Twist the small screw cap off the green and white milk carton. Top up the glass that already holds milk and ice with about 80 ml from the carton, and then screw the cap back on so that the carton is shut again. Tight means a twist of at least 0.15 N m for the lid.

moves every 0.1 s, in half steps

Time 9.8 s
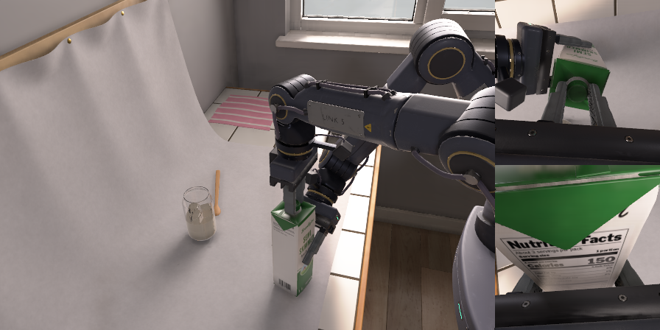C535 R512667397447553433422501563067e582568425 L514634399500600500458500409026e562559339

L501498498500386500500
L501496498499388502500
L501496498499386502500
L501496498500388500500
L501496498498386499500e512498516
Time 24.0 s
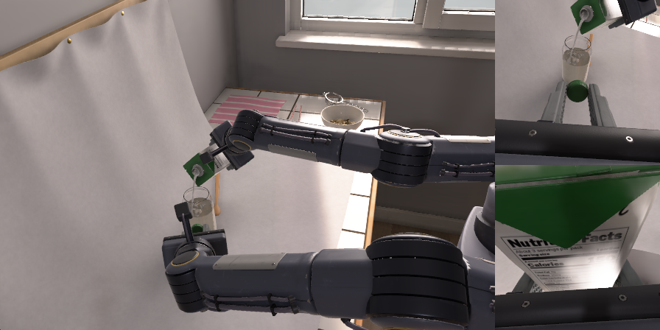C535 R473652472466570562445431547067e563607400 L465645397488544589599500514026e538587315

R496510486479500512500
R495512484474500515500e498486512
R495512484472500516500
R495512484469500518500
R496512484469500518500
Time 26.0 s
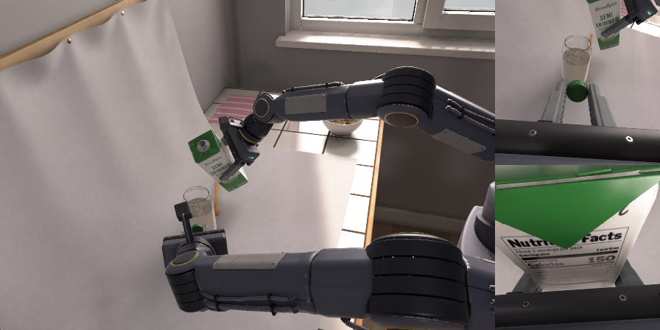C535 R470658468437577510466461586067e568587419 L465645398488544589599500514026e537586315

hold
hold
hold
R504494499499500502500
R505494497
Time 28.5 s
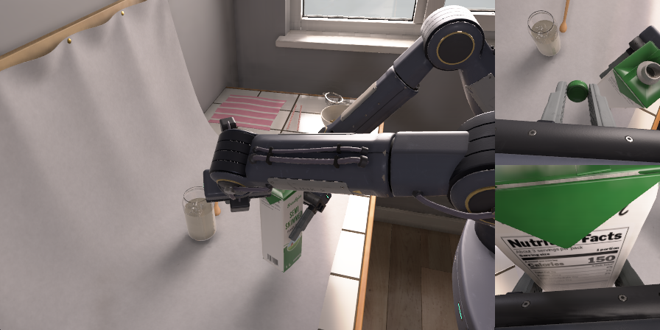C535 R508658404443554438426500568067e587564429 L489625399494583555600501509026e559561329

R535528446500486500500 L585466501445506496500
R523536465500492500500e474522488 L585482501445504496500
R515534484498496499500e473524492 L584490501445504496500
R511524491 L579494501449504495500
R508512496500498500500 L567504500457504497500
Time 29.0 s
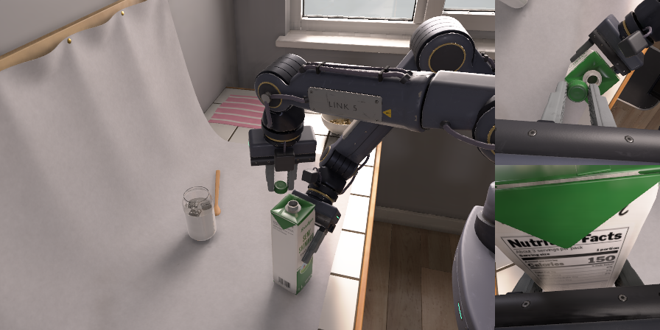C535 R512666397447553434423500563067e583567427 L510621400499599512600501505026e571555342

R505502497 L552516499467504498500
L530528499480502498500
R503500499 L513534500
R503500499500500500500 L503526499
L503514499
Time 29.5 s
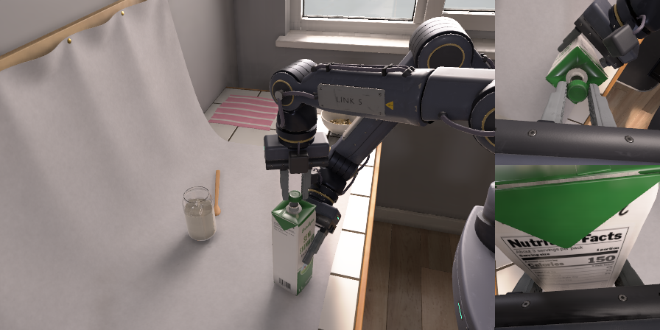C535 R512666397447553434422500563067e583568427 L515628399500600500600500504026e573555348

hold
hold
hold
hold
hold
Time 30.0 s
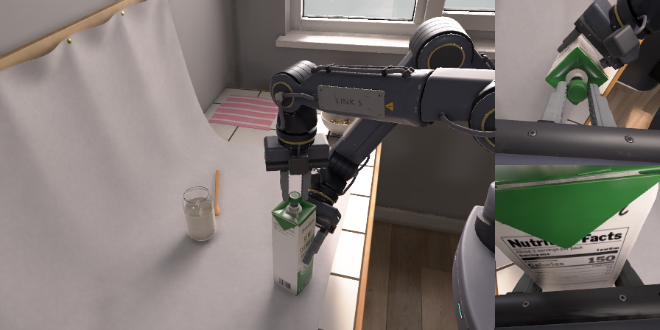C535 R512666397447553434422500563067e583568427 L515628400500600500600500503026e573555348

L501498498
hold
hold
hold
L503500499
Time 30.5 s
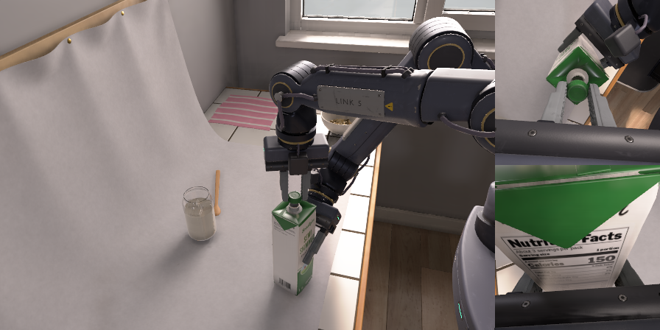C535 R512667397447553434422500563067e583568427 L515628399500600500600500503026e573555348

L501504503
L503508505
L503510503
L504510501
L503510499
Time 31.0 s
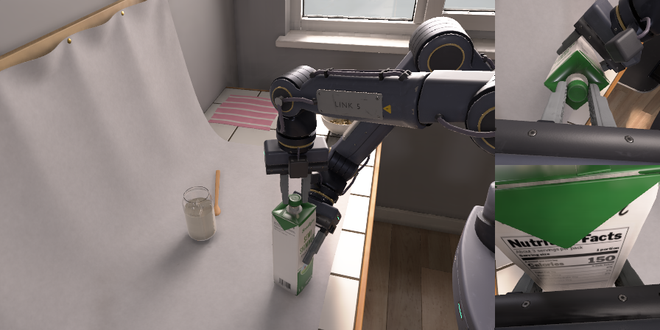C535 R512667397447553434422500563067e583568427 L515631400500600500600500503026e572556349

L501508498
L501510498
L503510499
L503510499
L503510499
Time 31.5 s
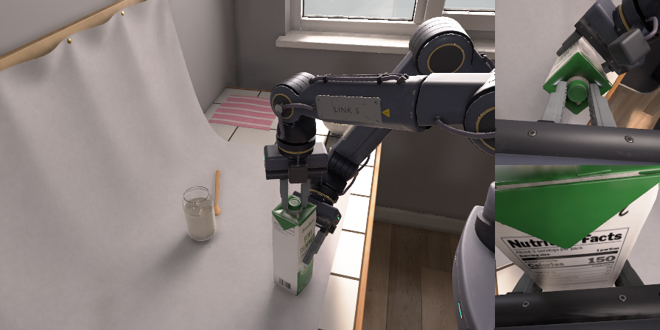C535 R512667397447553434422500563067e583568427 L515634400500600500600500503026e572556349

L503508499
R502496501 L503498499
hold
hold
hold
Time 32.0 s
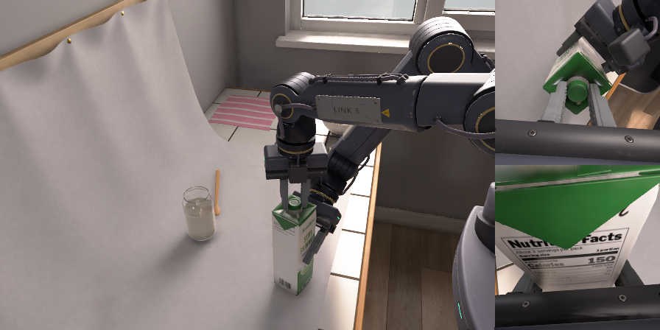C535 R512666397447553434422500563067e583568427 L515634400500600500600500503026e572556349

hold
hold
L503500499500518500500
L503500499500540500500
L503500499500562500500
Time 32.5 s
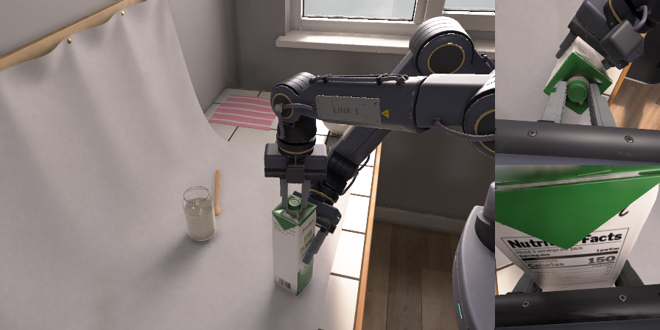C535 R512666397447553434422500563067e583568427 L515634400500600500599500490026e571556348

L503500499500582500500
L503502499500598500500
L503502499500608500500
L501502498498610499500
L500502500498612499500
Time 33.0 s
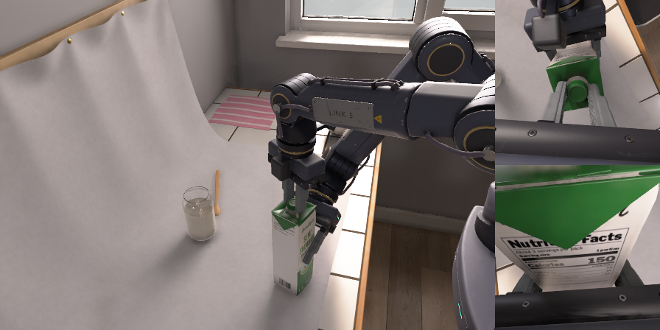C535 R512667397447553434422501563067e583568427 L515634400500600500546500411026e567557344

L502502501500612500500
L503502499500610500500
L503502499500614500500
L503502499500612500500
L502502501499612502500
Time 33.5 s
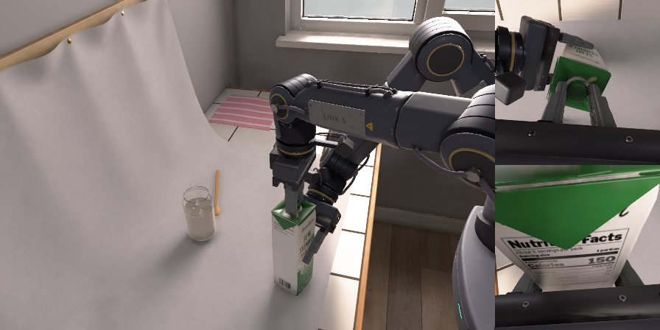C535 R512666397447553434422501563067e583568427 L515634400500600501448501414026e563559339

L502502501499614502500
L502502501498614499500
L502502501500610500500
L502502501499612502500
L502502501499614502500
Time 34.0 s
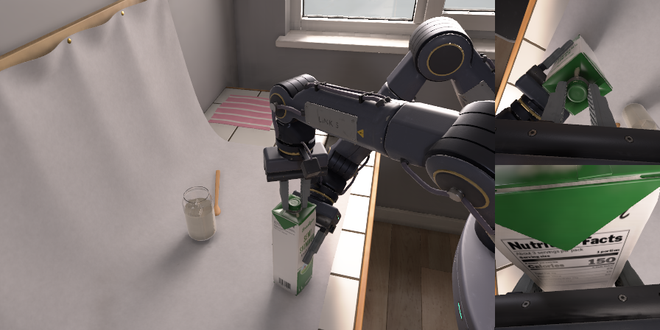C535 R512666397447553434422500563067e583568427 L515634400500600500400500500026e558562336

L502502501500614500500
L502502501500612500500e475520486
L502502501500612500500
L502502501502610501500
L504500501502600501500
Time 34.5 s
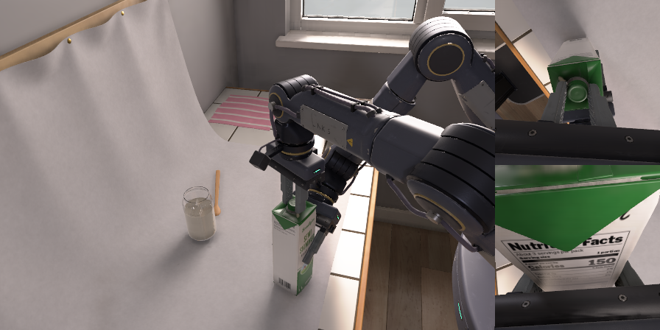C535 R512667397447553434422500563067e583568427 L514634400500600500448500585026e553566332

L504500499500588500500
L504502501500568500500
L504500501502554501500
L504500499502542501500
L504500499500536500500
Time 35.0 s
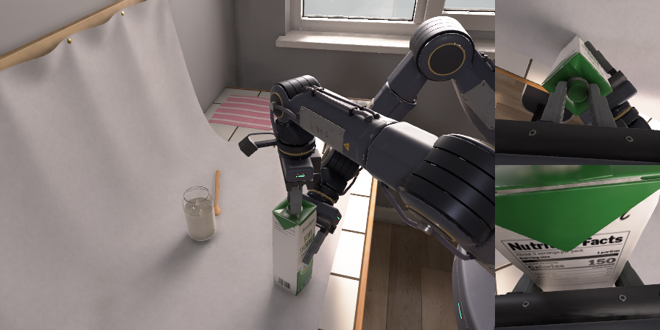C535 R512667397446553435423499563067e583567427 L514634400500600500497500600026e551568331

L502500501500522500500
hold
L504500499500504500500
L504500499
R503498499498498499523 L504500499500504500518
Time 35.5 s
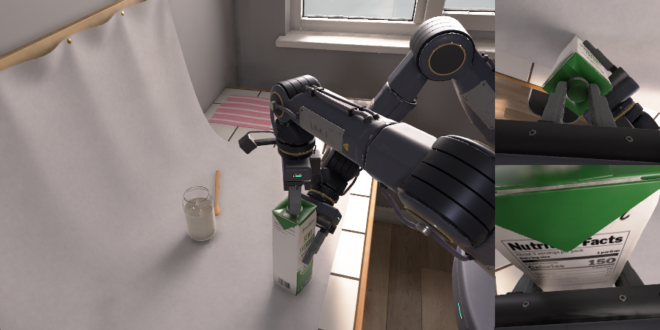C535 R512666397446553435423499564067e583567427 L514634400500600500503500600026e550569331

hold
hold
hold
hold
hold
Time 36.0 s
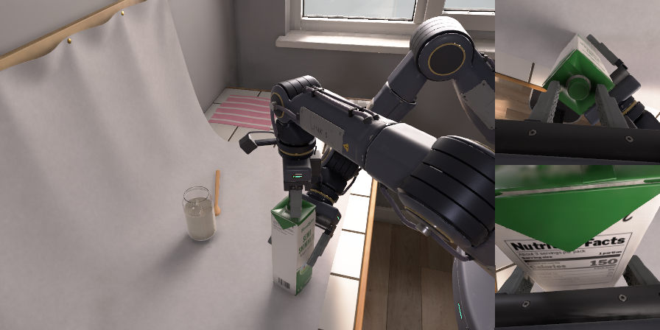C535 R512666397446553434423500563090e583567427 L515635400500600499504501600044e550569331

R504500499500498500500
R504498501 L500494500
R507496504500500500504 L502488501500500500503
R514486515 L502472501
R525476527500500500510 L505458497503500503509
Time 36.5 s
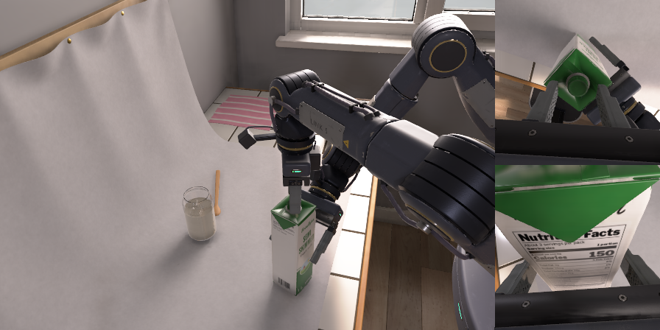C535 R514665399446553434422500563100e584567428 L515631400500600500504500600053e551568331

R537464543 L517452486511500512500
R548456555500500500506 L531454474520500523506
R553450560 L547460464527500534500
R551450560500500500503e553466525 L553470458531498541504
R540460546e541476515 L552476460532500539500
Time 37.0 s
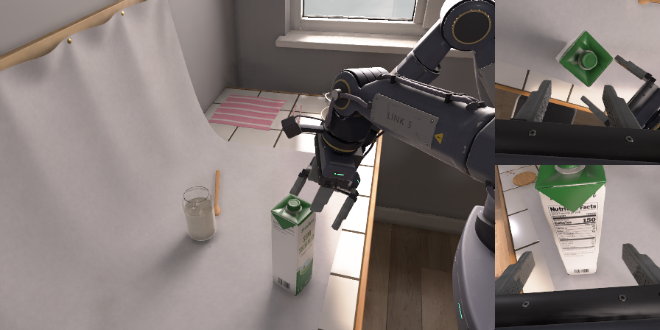C535 R526653414446553434423500563109e597558436 L524621392473594521507480598063e568555312

R530472532 L547480462531500537500
R517484520 L539484470523500528500
R510490509 L527488479515500519500
L516492488509500511500
L508496494505500506506
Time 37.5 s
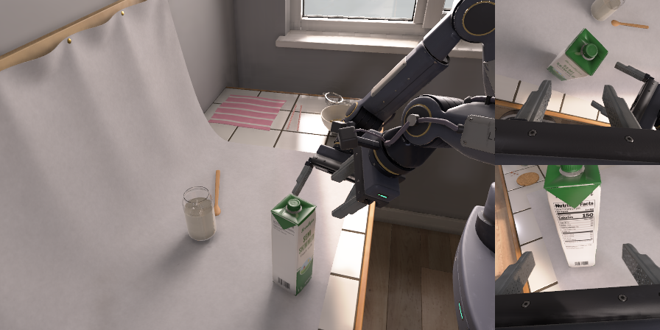C535 R529650418446553434422500563109e602555437 L532618387455582535512467594063e593549300

hold
L503498499
L503498499500500500497
hold
hold
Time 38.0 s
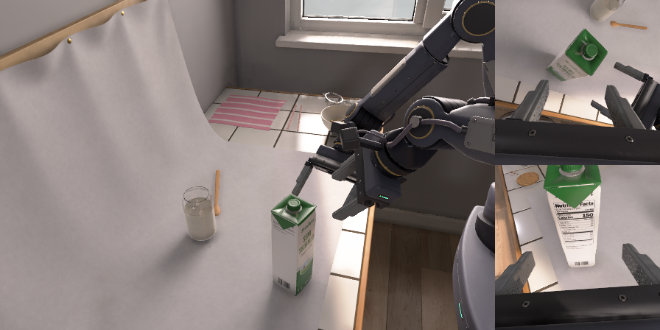C535 R529650418447553434422500563109e602555437 L532618386455582536512466593069e595548299

L502498501500500500507
hold
hold
hold
hold
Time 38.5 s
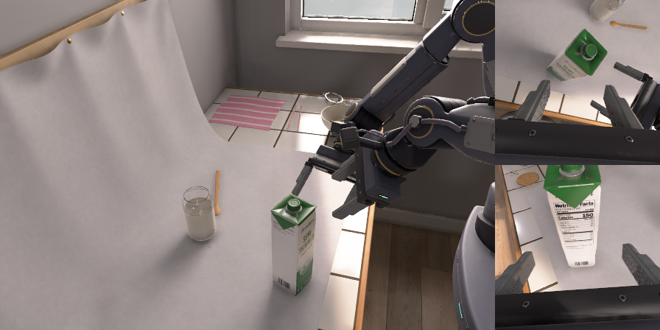C535 R529650418446553434422500563109e602555437 L532617386455582536512466593066e595548299

hold
hold
hold
R500500500
hold
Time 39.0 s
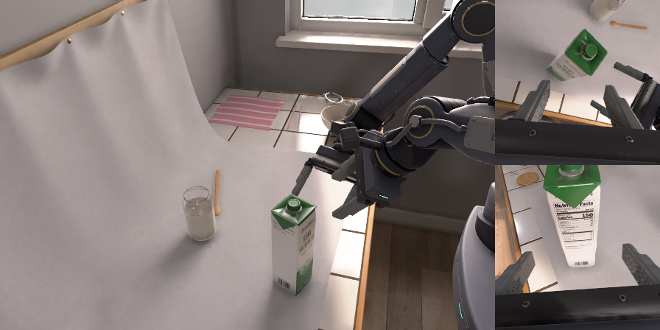C535 R529650418447553434422500563109e602555437 L532617386455582536512466593066e595548299

hold
hold
R503498499
hold
hold
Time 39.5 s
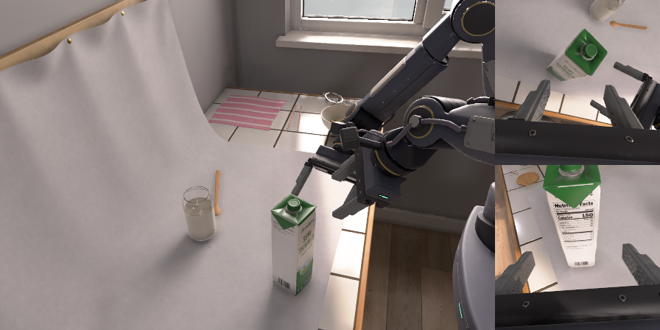C535 R529650418446553434422500563109e601555437 L532617386455582536512466593066e594548299

hold
hold
hold
hold
hold
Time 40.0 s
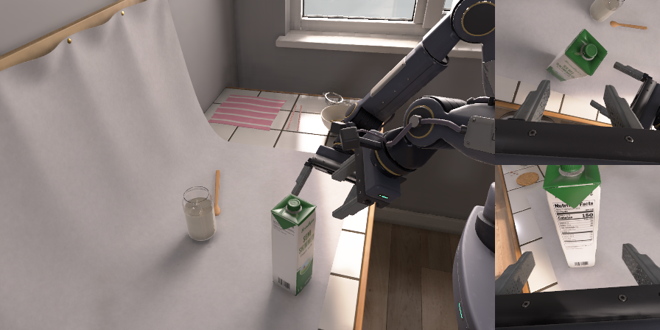C535 R529650417446553434422500563109e601555437 L532617386455582536512466593066e594548299

hold
hold
hold
hold
hold
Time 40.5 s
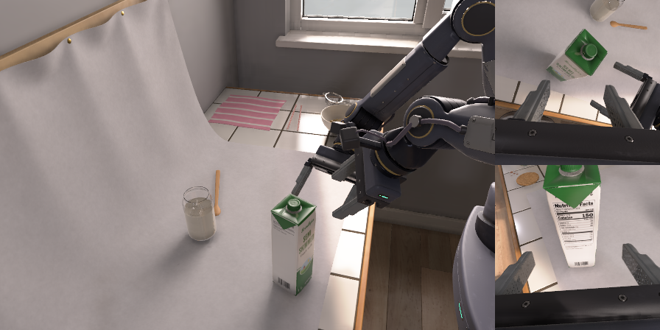C535 R529650417446553434422500563109e601555437 L532617386455582535512466593066e594548299

done
